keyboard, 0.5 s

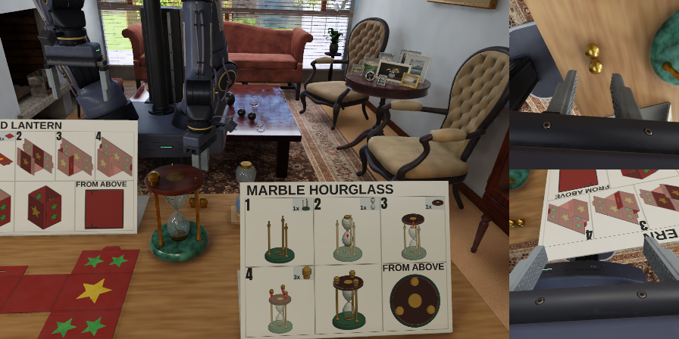R -412 267 878, 0 100 0, -100 0 2, 110. L -134 487 921, -1 100 0, -32 0 -95, 38. Base. Camera 615, 2 46 89, 100 -3 0

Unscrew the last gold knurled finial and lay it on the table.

L> a7 r65 s6 e43
